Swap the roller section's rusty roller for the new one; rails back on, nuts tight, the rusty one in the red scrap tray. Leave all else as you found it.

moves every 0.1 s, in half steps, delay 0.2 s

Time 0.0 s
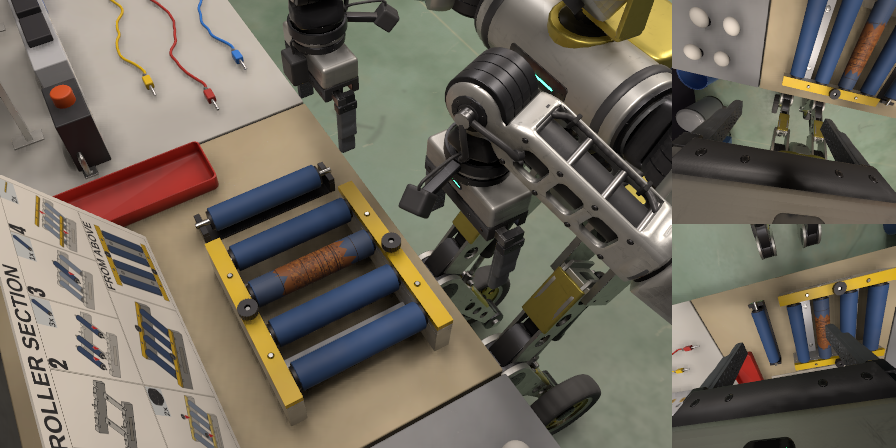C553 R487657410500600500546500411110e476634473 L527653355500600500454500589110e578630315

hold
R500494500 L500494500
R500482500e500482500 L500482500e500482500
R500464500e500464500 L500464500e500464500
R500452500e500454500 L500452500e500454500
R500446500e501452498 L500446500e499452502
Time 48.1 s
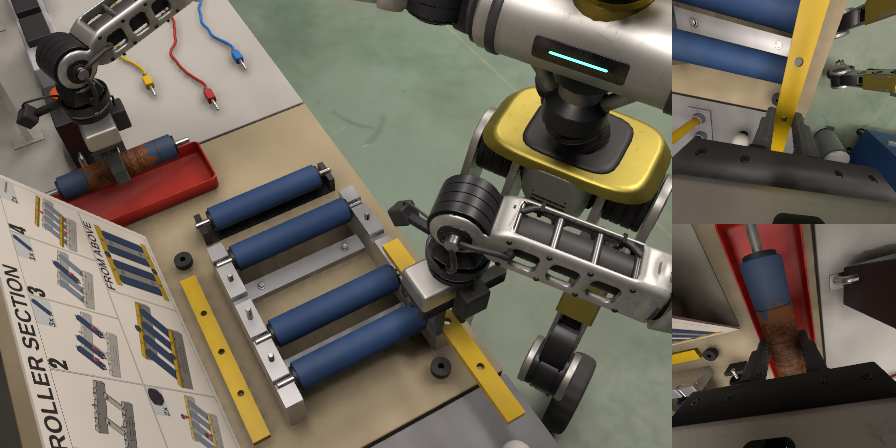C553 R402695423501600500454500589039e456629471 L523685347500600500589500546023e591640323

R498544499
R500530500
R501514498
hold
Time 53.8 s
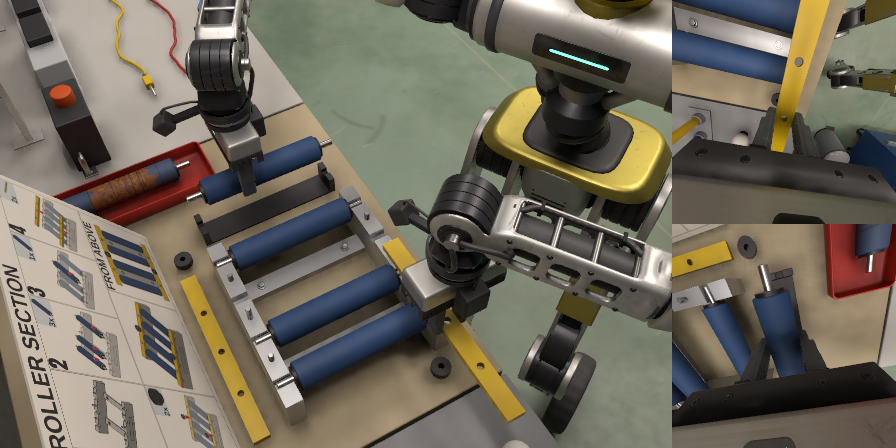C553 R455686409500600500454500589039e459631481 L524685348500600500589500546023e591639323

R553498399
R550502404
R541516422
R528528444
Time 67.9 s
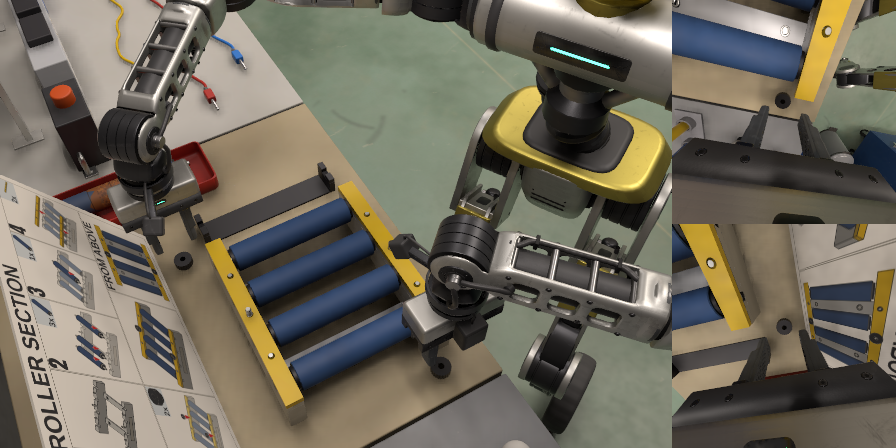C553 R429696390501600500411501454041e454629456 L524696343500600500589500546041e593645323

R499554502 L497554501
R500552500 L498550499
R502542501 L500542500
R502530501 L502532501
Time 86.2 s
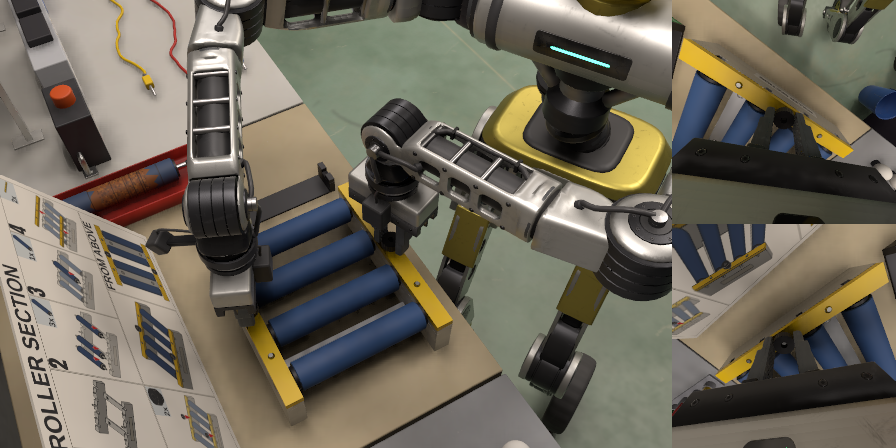C553 R459692358499600500504500600026e459624429 L508692383500600500569500428026e567637340

R502500501500618500500 L500500500500618500500
R502502501500602500514 L500500500500602500515
R500502500500520500512 L500500500500520500513
R500500500500432500500 L500500500500432500500
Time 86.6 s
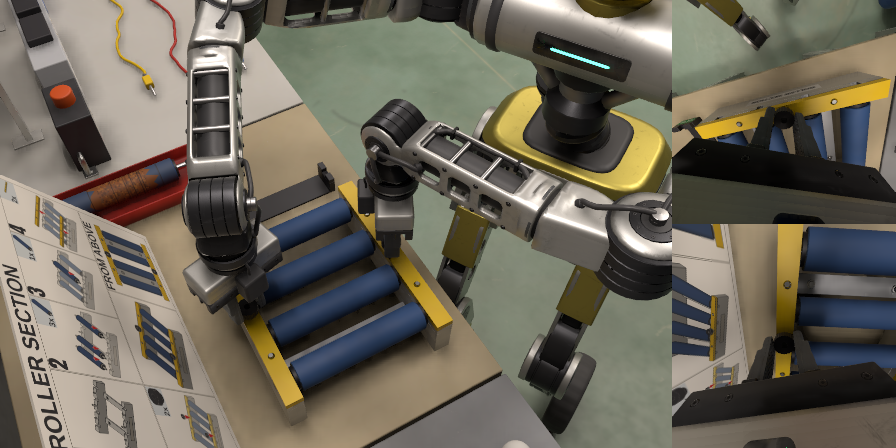C553 R459692358500600500580500560026e459622428 L508692383500600500488500401026e567637340

R500498500500388500500e499502502 L500500500500388500500e500498500
R500500500500380500500e499502502 L500500500500380500500e500496500
R500500500500380500500e499504502 L500500500500380500500
R500500500500380500500 L500502500500380500500
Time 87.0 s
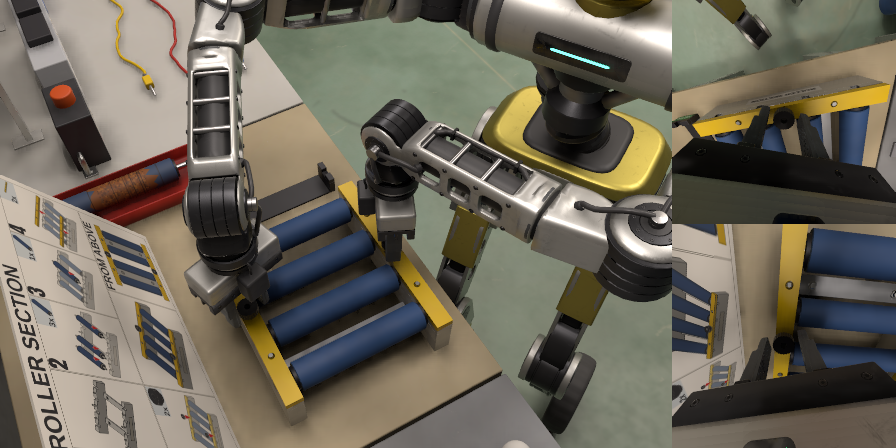C553 R459692358500600500570500572038e459622428 L508692383500600500503500400039e567637340

R500500500500380500500 L500500500500380500500
R500500500500380500500 L500500500500380500500
R500500500500380500500 L500500500500378500500e500498500
R500500500500380500500 L500500500500378500500
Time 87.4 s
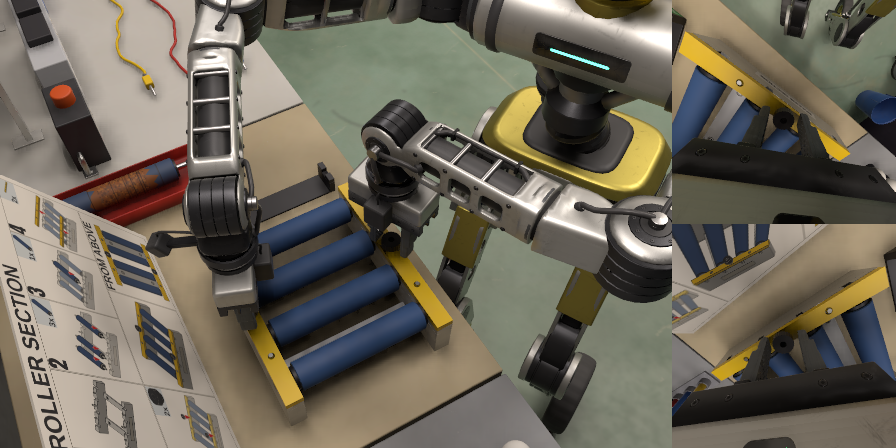C553 R459692358500600500487500599038e459624429 L508692383500600500580500440039e567638340

R500500500500378500500 L500500500500380500500
R500500500500378500500e500502500 L500500500501380498500
R500500500500380500500 L500500500501380498500
R500500500500380500500 L500500500500380500500e500500500
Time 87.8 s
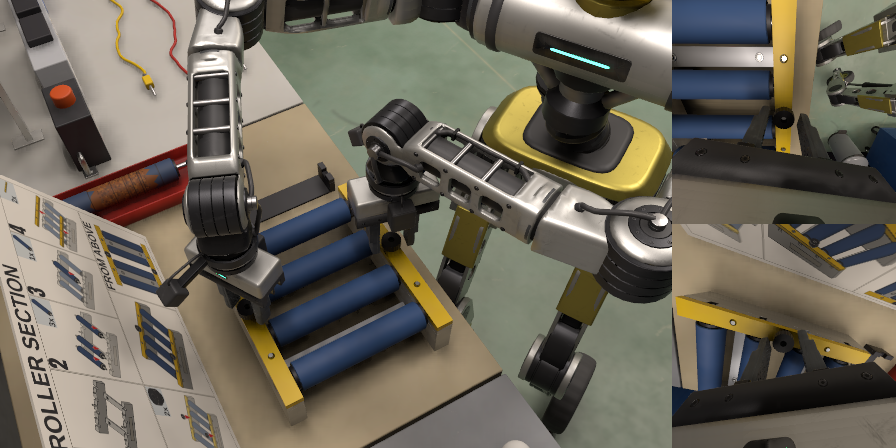C553 R459692358500600500409500542038e458626429 L508692383499600500593501536039e567638340

R500500500500380500500 L500500500500380500500
R500500500500380500500 L500500500500380500500
R500502500500380500500 L500500500500380500500
R500500500500380500500 L500500500500380500500
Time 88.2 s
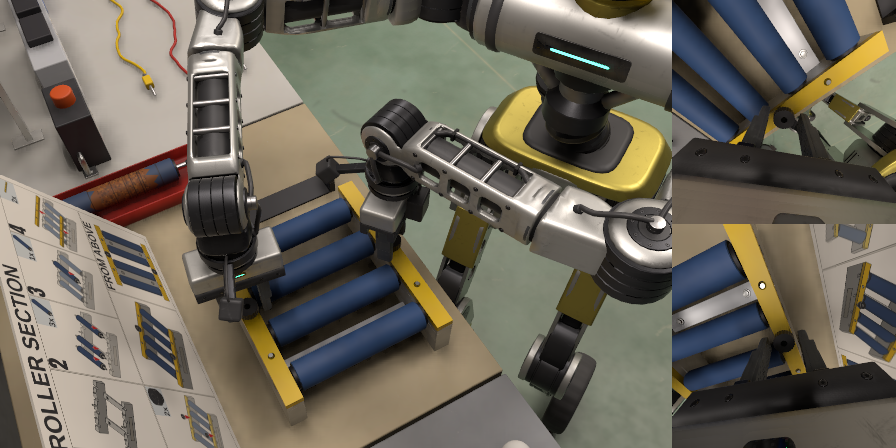C553 R459692358500600500406500466038e458626429 L508692383500600500541500591039e567639341

R500500500500380500500e501500498 L502500501500380500500e499502502
R500500500500380500500e500498500 L500500500500380500500
R500500500500380500500e500502500 L500500500500380500500
R500500500500380500500e500504500 L500500500500380500500
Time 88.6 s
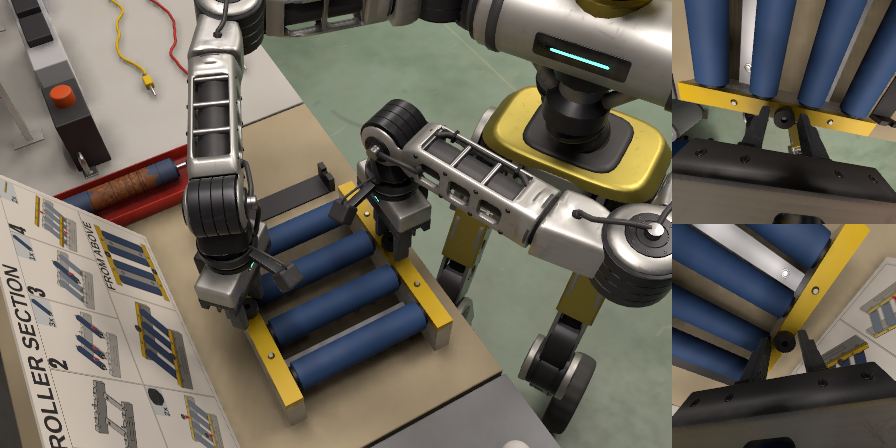C553 R459692358500600500479500402038e458628430 L508692383500600500445500583039e567641341

R500500500500380500500e499504497 L499500502500380500500
R500498500500388500481 L500500500500388500481
R500502500502430501500 L500502500500430500500
R497502501502474501500 L500504500500474500500
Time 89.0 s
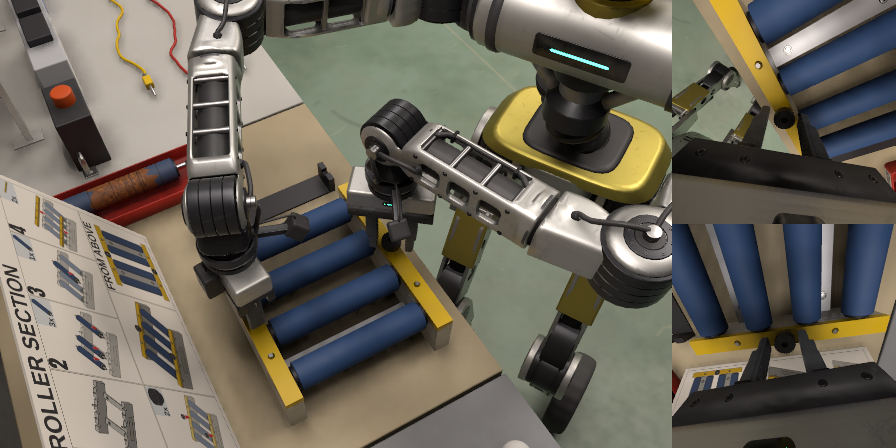C553 R459692358500600500563500422038e458628430 L508692383500600500400500509039e566642341

hold
R497502501500502500492 L500504500500502500491
L500504500500502500500
hold
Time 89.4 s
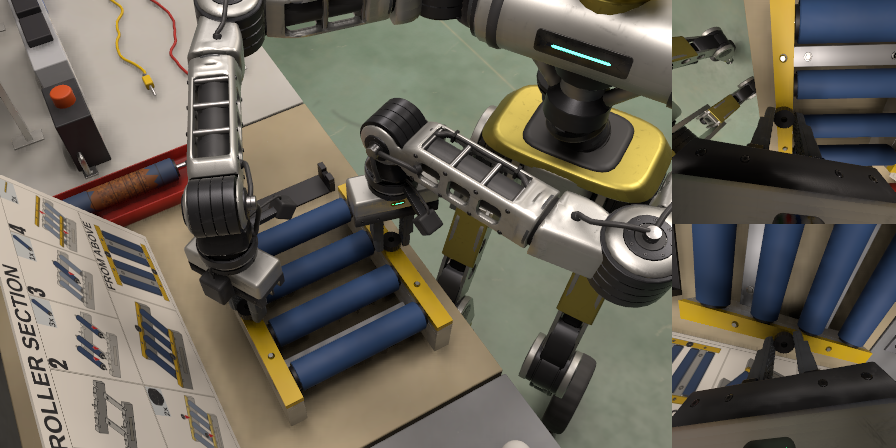C553 R460692358500600500584500446026e458629429 L508692383500600500403500477026e567642341

R497502501500508500500 L500504500500510500500
R497502501500550500500 L500504500500550500500
R499502502500596500500 L500504500500596500500
R499502502500618500500 L500504500500618500500
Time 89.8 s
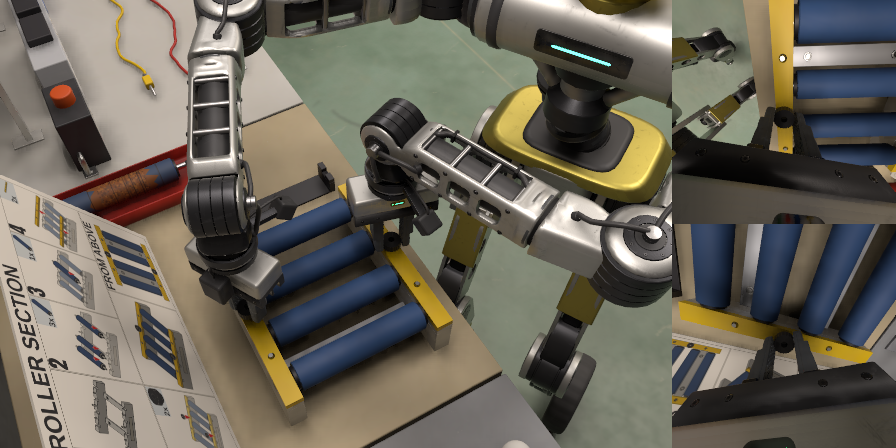C553 R460692358500600500583500444026e458629429 L508692383500600500402500480026e567642341

R497502501500622500500e501492498 L500504500500622500500
R497502501500622500500e502490496 L500504500500622500500
R496502503500622500500 L500504500500624500500
R496502503500622500500 L500504500500624500500e501490498
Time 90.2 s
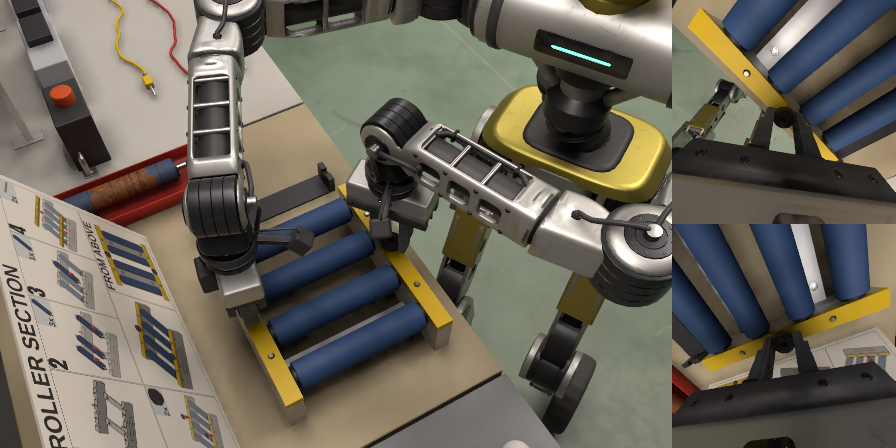C553 R460692358500600500520500402026e458628429 L508692383500600500416500554026e567641341

R498502504500622500500 L500504500500622500500e501488498
R498502504500622500500 L500504500500622500500
R498502504500622500500 L500504500500622500500
R498502504500622500500 L500504500500622500500
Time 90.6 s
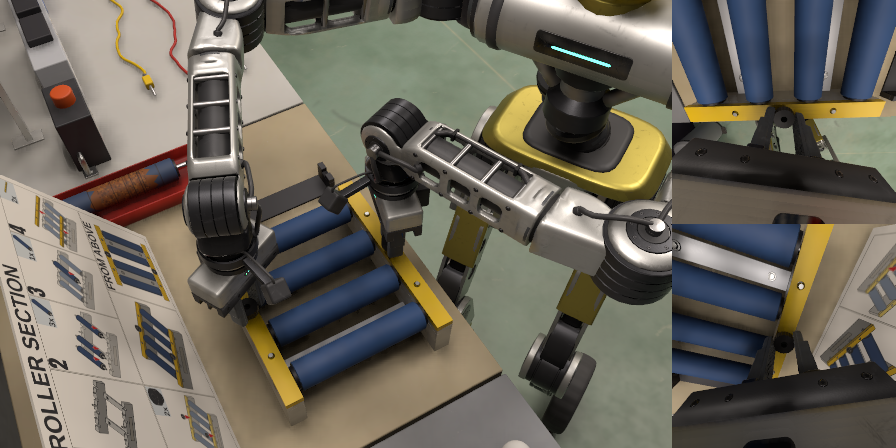C553 R460692357500600500436500423026e458627429 L508692383500600500489500599026e566639341

R498502504501622498500 L500504500500622500500
R498502504501622498500e502492501 L500504500500622500500
R500504504501624498500e503490499 L500504500500622500500e503492499
R500502504503622499500 L500504500500622500500e501490498
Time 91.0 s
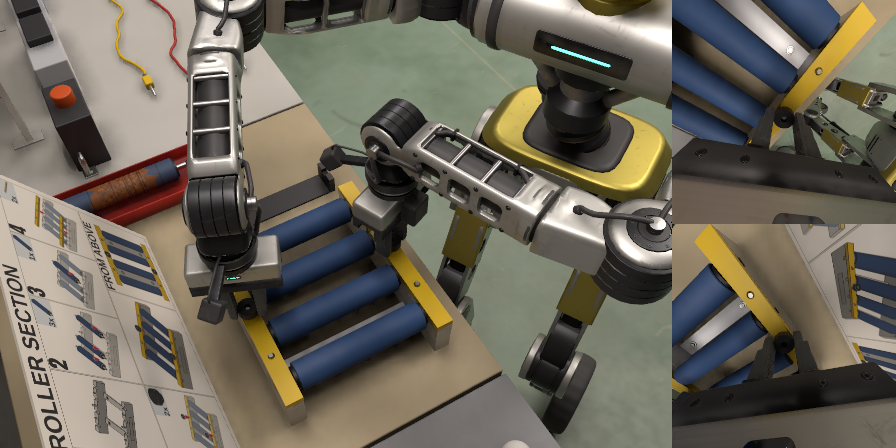C553 R459692357500600499400500501026e458626429 L508692383500600500571500571026e567639341

R500502504501622498500 L500504500500624500500e500492500
R500504504501622498500 L502504501500624500500
R500504504501622498500 L502504501500622500500
R500504504501622498500 L502504501500620500500
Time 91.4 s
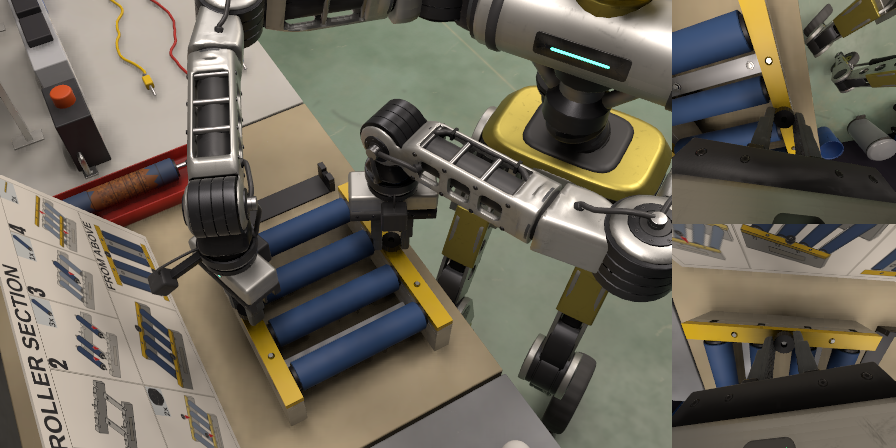C553 R459692357500600499430500571026e458624429 L508692383500600500600500500026e566637341

R501504503501622498500 L502504501500620500500
R501504503501622498500 L502504501500622500500
R501504503500622500500 L502504501500622500500
R501504503500622500500 L502502501500620500500e501492498
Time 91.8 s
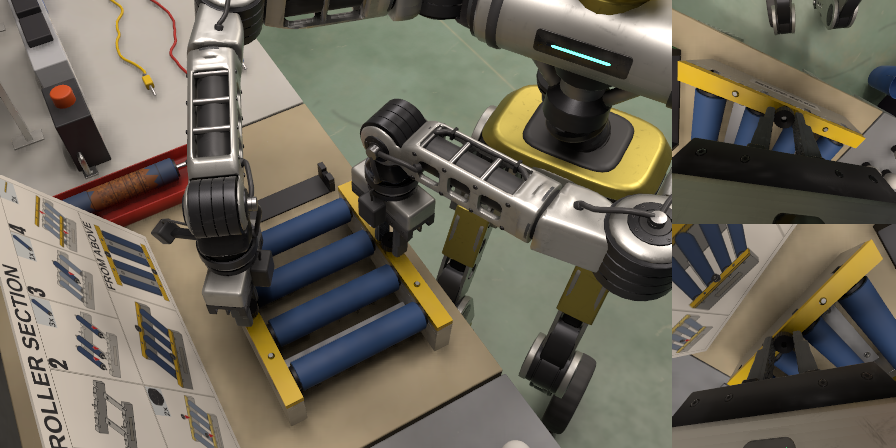C553 R459692358499600500522500598026e459623428 L508692383500600500553500415026e566637341

R501504503500606500514e503490499 L502502501500604500515
R499504502500524500513 L502502501500524500513
R500502500500436500500 L502502501500434500500
R501498498498392499500 L500500500500390500500
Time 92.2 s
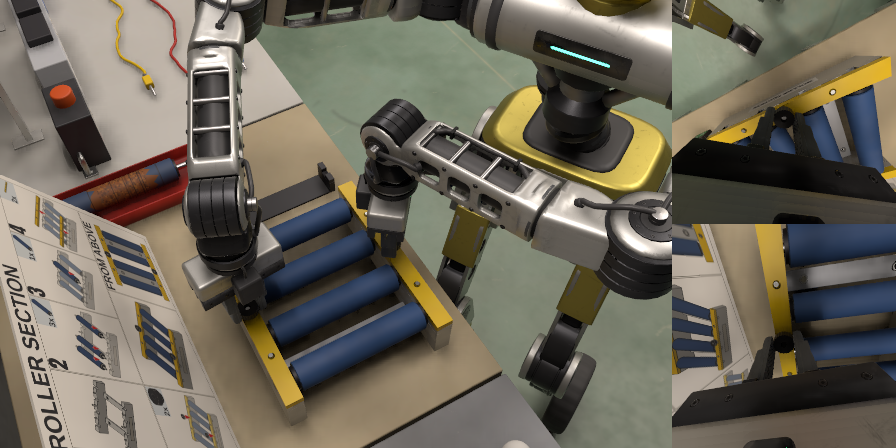C553 R459692358500600500584500555026e459622428 L508692383500600500479500402026e566636340

R500500500500382500500 L500500500500382500500e500500500
R500500500500380500500 L500500500500380500500e500500500
R500500500500380500500 L500500500500380500500
R500500500500382500500 L500500500500382500500
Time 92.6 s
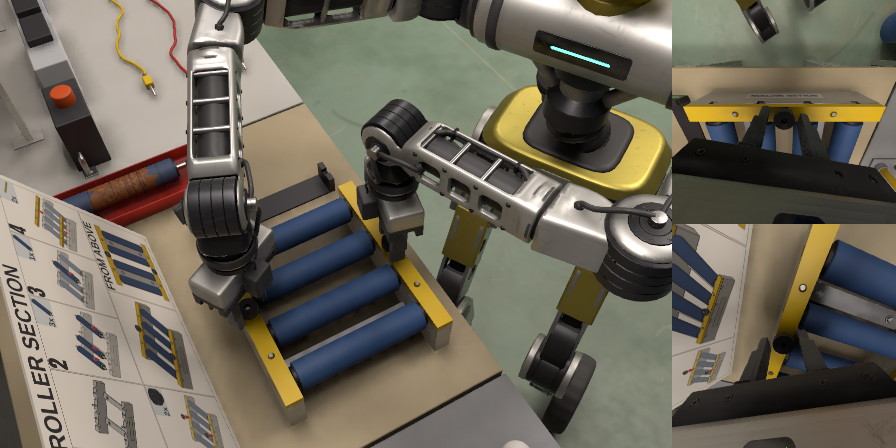C553 R459693358500600500551500586039e459623429 L508692383500600500525500403039e567637340

R500500500500382500500 L500500500500382500500e500502500
R500500500500380500500 L500500500500380500500e500498500
R500500500500380500500 L498500499500380500500e500498500
R500500500500382500500 L500502500500382500500e500502500
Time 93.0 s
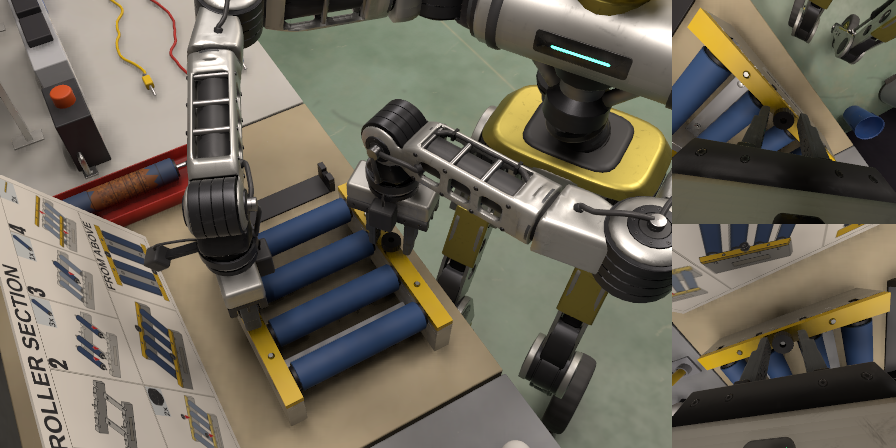C553 R459693358500600500456500590039e458625429 L508692383500600500595500468039e567638340

R500500500500382500500 L500500500500382500500e500504500
R500500500500380500500 L500500500500380500500e500504500
R500500500500380500500e500500500 L500500500500380500500
R500500500500382500500e500498500 L500500500501382498500
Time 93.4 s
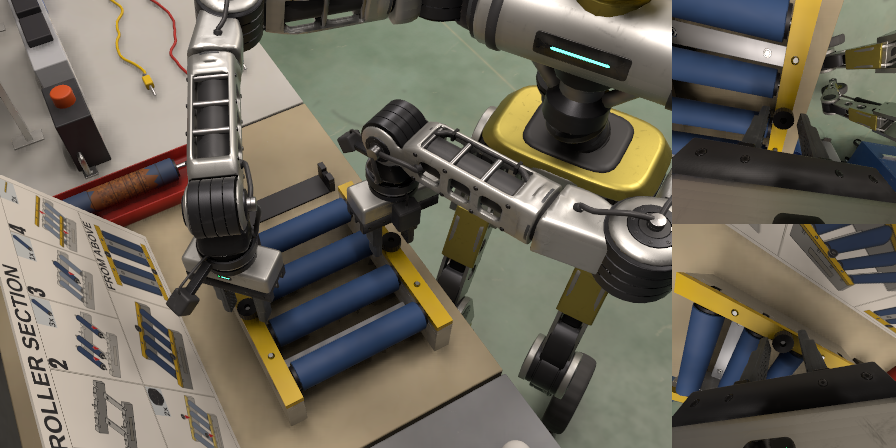C553 R459692358500600500403500523039e458626429 L508693383500600500585500553039e567638340

R500500500500382500500e500502500 L500500500500382500500
R500502500500380500500e500506500 L500500500500380500500
R500500500500380500500e499504502 L500500500500380500500
R500500500500382500500 L500500500500382500500
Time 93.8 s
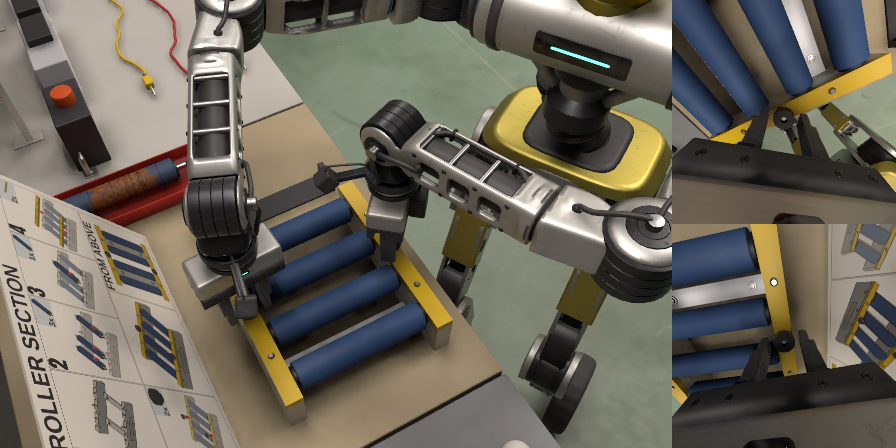C553 R459693358500600500421500439039e458627429 L508693383500600500512500599039e566639341

R500500500500382500500 L500500500500382500500
R500502500500382500500 L500502500500382500500
R500500500500380500500 L500500500500380500500
R500500500500380500500 L500500500500380500500
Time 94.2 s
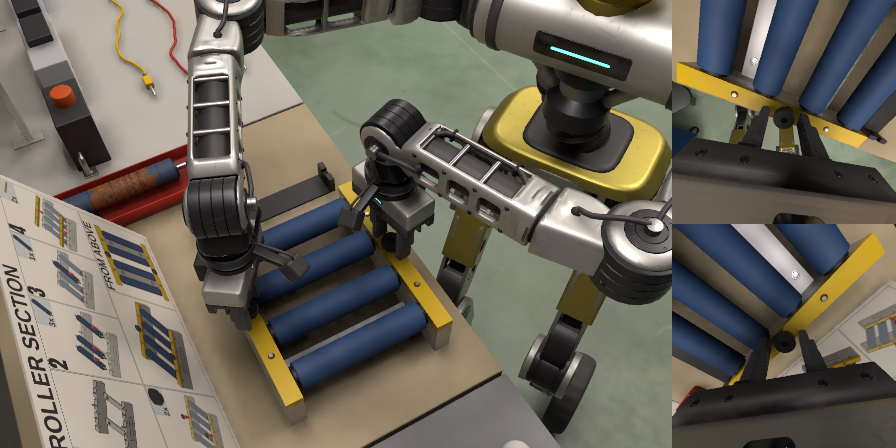C553 R459693358500600500497500400039e458628430 L508692383500600500431500572039e566640341

R500500500500382500500e501498498 L500500500500382500500e503506499
R500500500502382501500 L500500500500382500500e500504500
R500500500502388501481 L500500500499390502481e500506500
R500500500500430500500 L500500500500430500500
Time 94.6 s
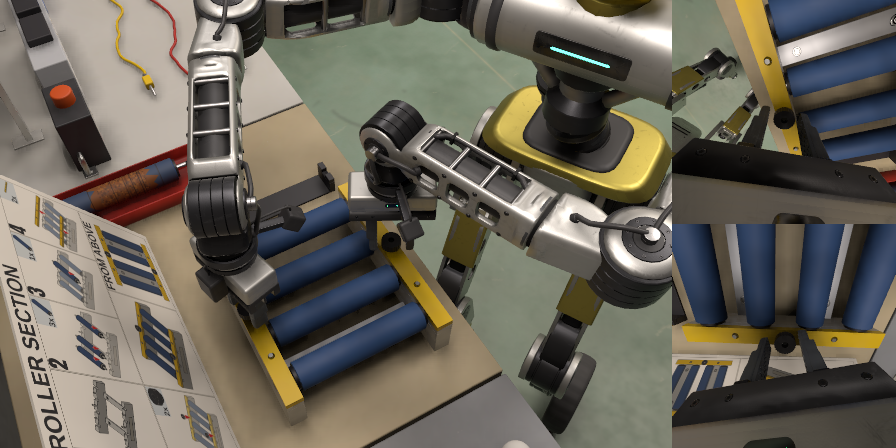C553 R459693358500600500576500435039e458629430 L508693383501600500400501492039e566643341

hold
hold
hold
R498500499500546500490 L500500500500546500490
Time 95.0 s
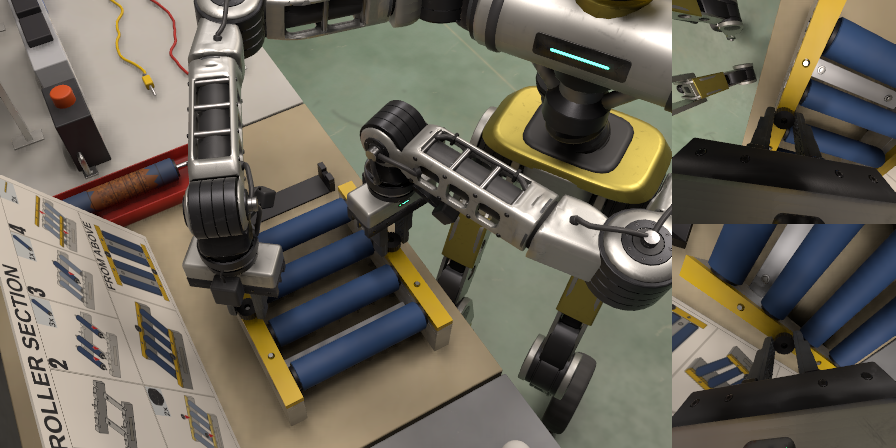C553 R459693358500600500598500482027e458629430 L508693383500600500418500443027e567644341

R498500499500592500500 L500500500500592500500
R498500499500610500500 L500500500500608500500
R497500501500612500500e500492500 L500500500500610500500e501488498
R497500501500612500500 L500500500500610500500e502486496
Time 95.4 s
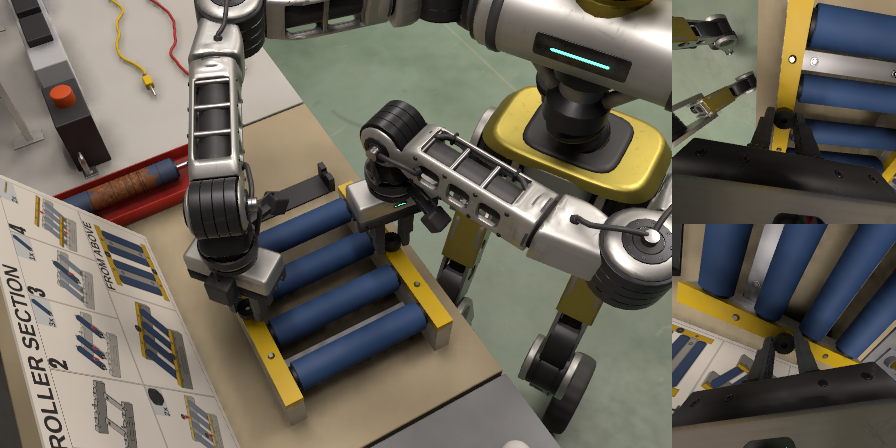C553 R460693358500600500588500452026e458629429 L508693383500600500404500473026e567643341

R497500501500612500500 L500500500500610500500e501490498
R497500501500612500500 L500500500500610500500e501494498
R497500501500612500500 L500500500500610500500e501494498
R496500503500612500500 L500500500500610500500e501494498
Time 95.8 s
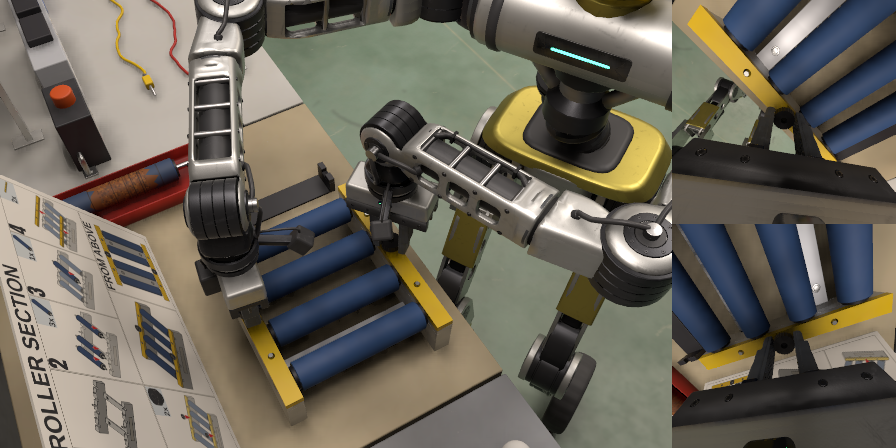C553 R460693358500600500535500406026e458628429 L508693383500600500409500542026e566641341

R496500503500612500500 L500500500500612500500e501494498
R498500504500612500500 L500500500500612500500e501494498
R498500504500612500500 L500500500500610500500e501494498
R498500504500612500500 L500500500500610500500e501492498
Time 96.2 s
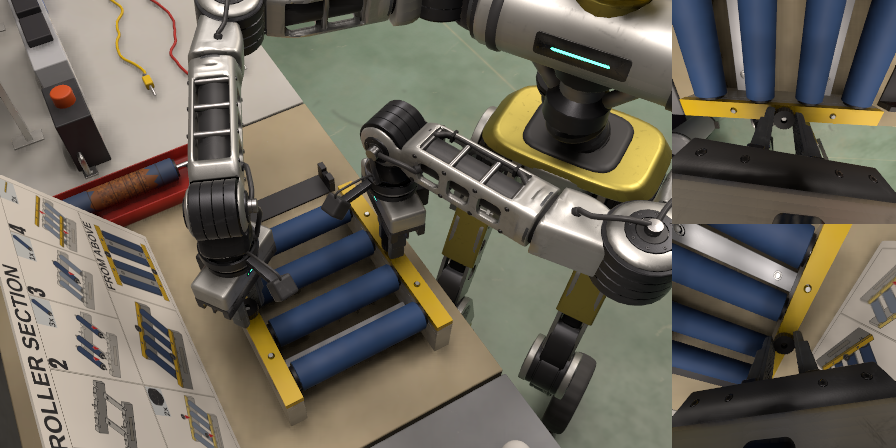C553 R460693357500600500446500416026e458628429 L508693383500600500479500598026e566640341

R497500505500612500500 L500500500500610500500
R497500505500614500500e499490502 L500500500500610500500
R499500506502614501500e500488500 L500500500500610500500
R500500504502612501500e502490501 L500500500500610500500
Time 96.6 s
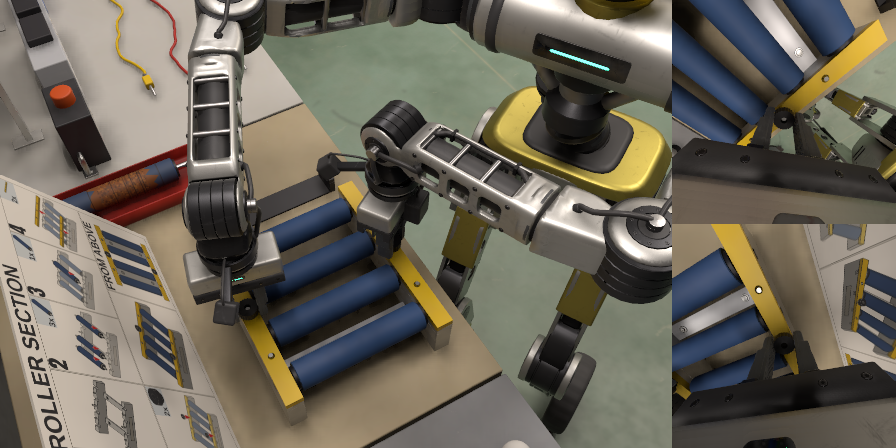C553 R459693357500600500404500472026e458627429 L508693383500600500549500587026e566639341

R500500504501612498500e502494501 L500500500500610500500
R500500504501612498500 L500500500500610500500
R500500504501612498500 L500500500500610500500
R500500504501612498500 L500500500500612500500
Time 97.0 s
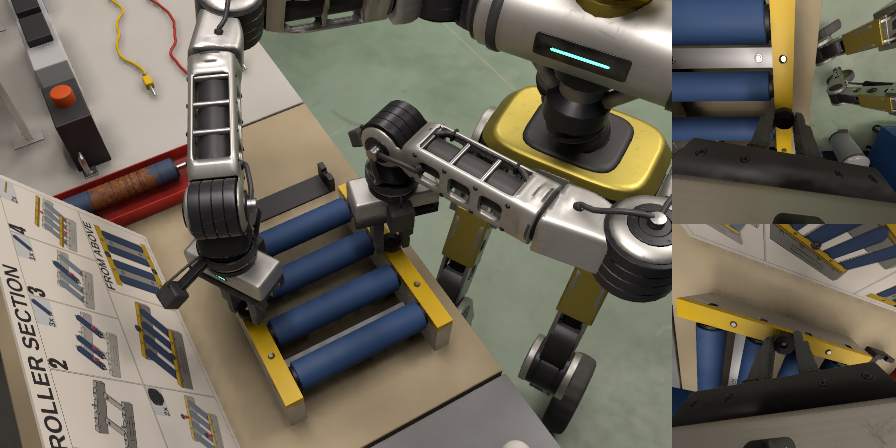C553 R459693357500600499414500552026e458625429 L508693383500600500597500524026e566638340

R501500503501612498500 L500500500500612500500
R501500503501612498500 L502500501500612500500e500494500
R501500503500606500500 L501500503500606500500e500490500
R500500500500500500500 L500500500500500500500
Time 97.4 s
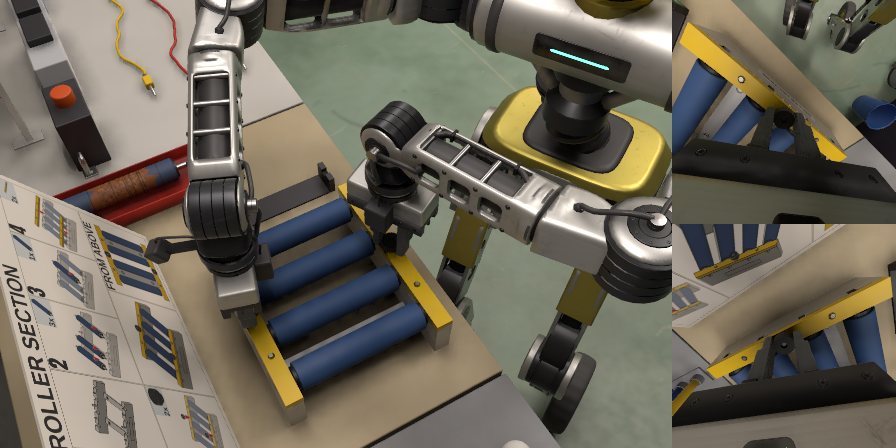C553 R459693358499600500490500599026e459624429 L508693383500600500578500437026e567638340

hold
hold
hold
hold
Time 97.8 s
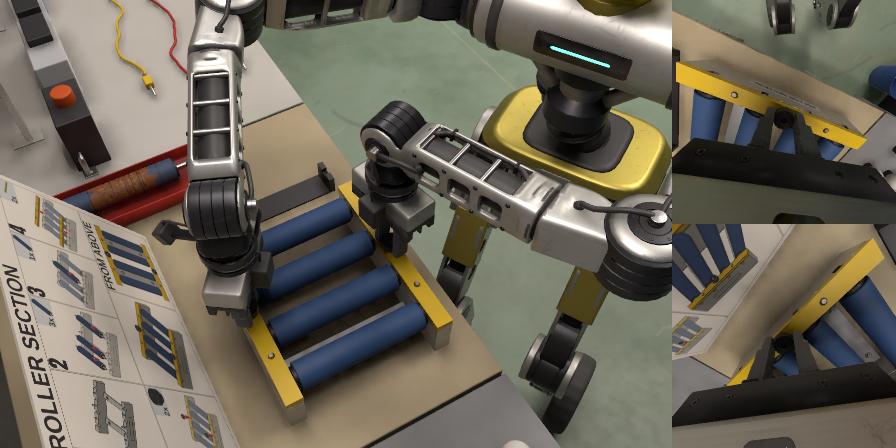C553 R459693358499600500512500599026e459624429 L508693383500600500562500421026e567637340

R500500500500506500500 L500500500500502500500
R500500500500536500500 L500500500500532500500
R500500500500566500500 L500500500500568500500
R500500500500582500500 L500500500500586500500
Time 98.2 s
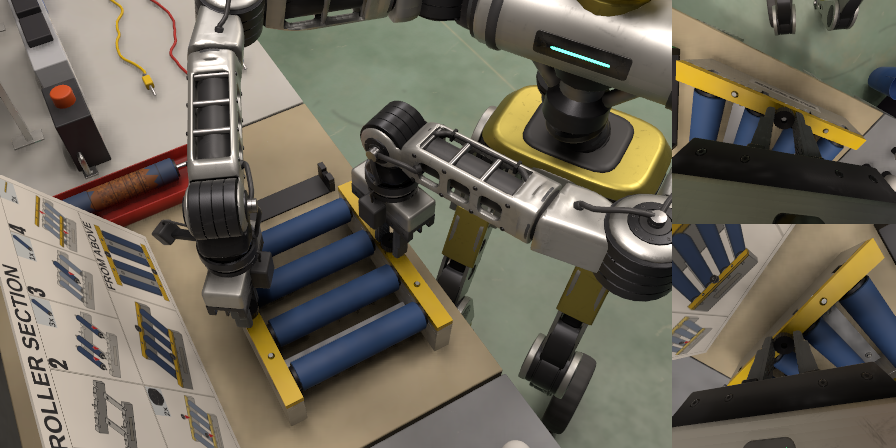C553 R459693358499600500515500599026e459624428 L508693383500600500561500421026e567637340

R500500500500586500500 L500500500500588500500
R500500500500586500500 L500500500500588500500
R500500500501580498500 L500500500500582500500
R500500500500552500500 L501500498500554500500
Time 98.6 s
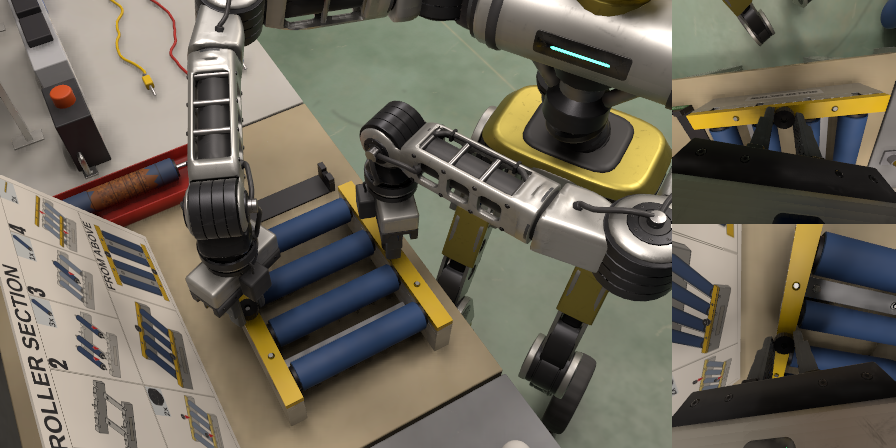C553 R459693358499600500562500578026e459623428 L508693383500600500514500401027e566638341

R498500499500520500500
hold
hold
R498500499500502500520 L501500498500502500519
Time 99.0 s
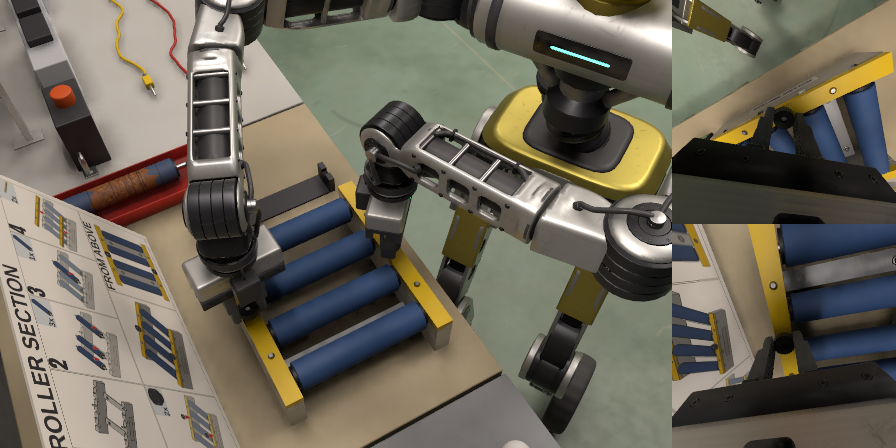C553 R459693358500600500586500550026e459623428 L508693383500600500476500403027e566638341

hold
hold
hold
R502496501 L499496502
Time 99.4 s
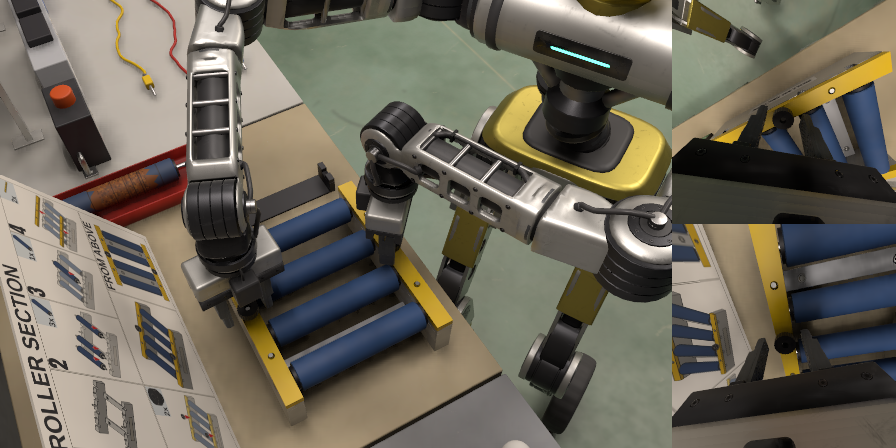C553 R459693358500600500587500550046e459623428 L508693383500600500475500403046e567638340

R503470499e503480504 L501470503
R506440501 L505442503
R523416512e500480504 L521418511e505452494
R540406522e502456528 L538408519
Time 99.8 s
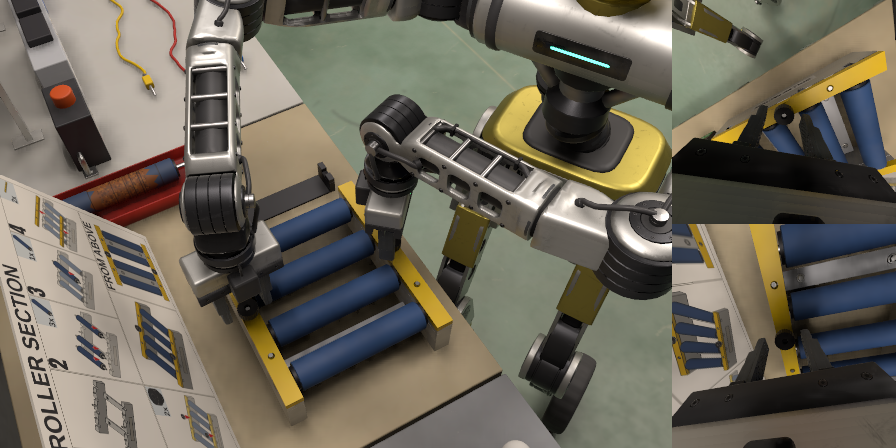C553 R459689358500600500587500550046e459621428 L508688383500600500475500403046e566636340

R549416527e505448530 L550416525
R556432528 L556434528
R550452525 L548452524
R537464520 L538464519
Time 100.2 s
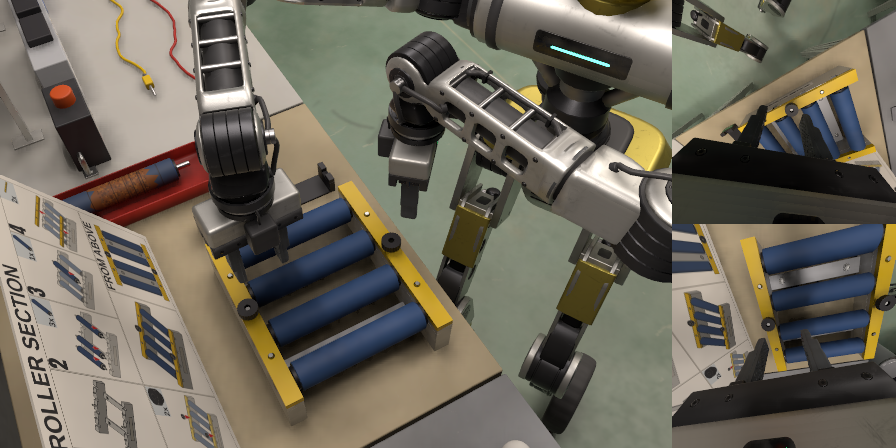C553 R468670362500600500587500550046e460613433 L517671388499600500475500403046e569626339

R521482512 L522480509498500499500
R507494504
hold
hold
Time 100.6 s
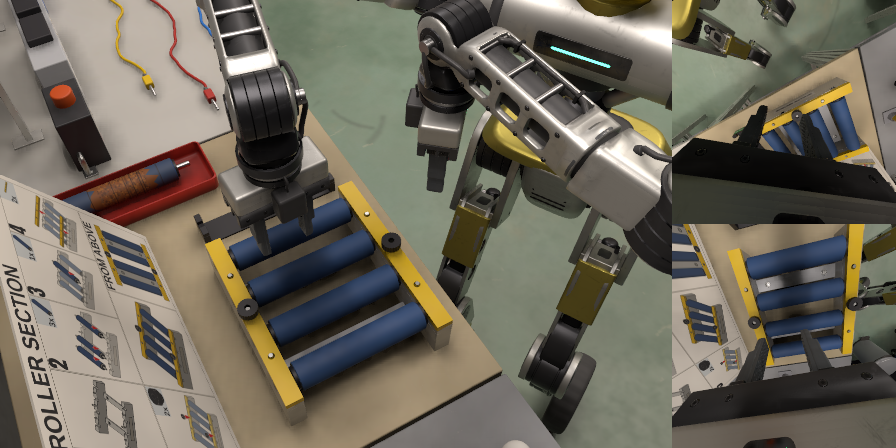C553 R475664366499600500587500550046e460609436 L524664391499600500475500403046e571622338

hold
hold
hold
hold
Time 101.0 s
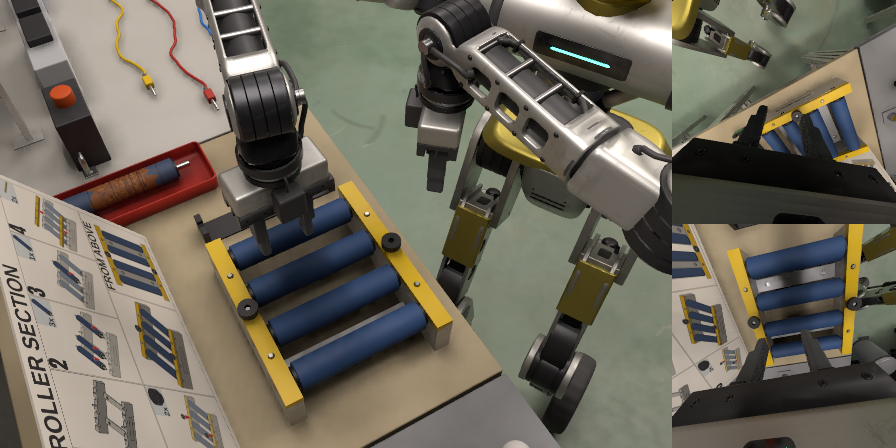C553 R475664366500600500587500550046e460609436 L524664391500600499475499403046e570622338

hold
hold
hold
hold
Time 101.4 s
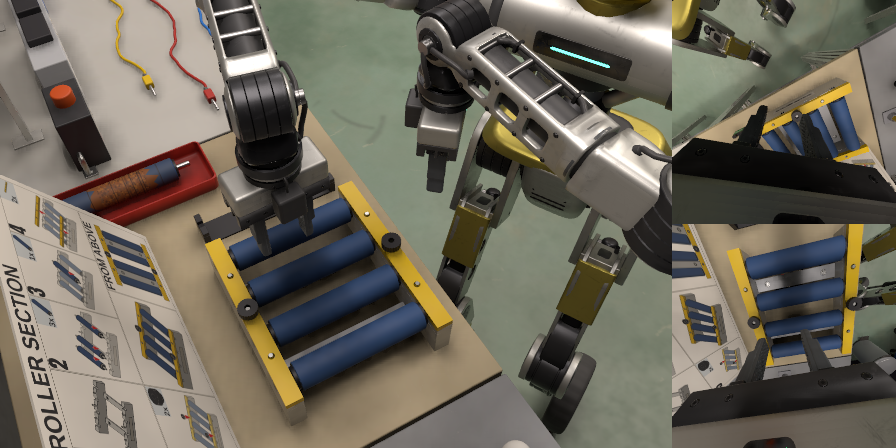C553 R475664366500600500587500550046e460609436 L523664391500600499475499403046e570622338

done
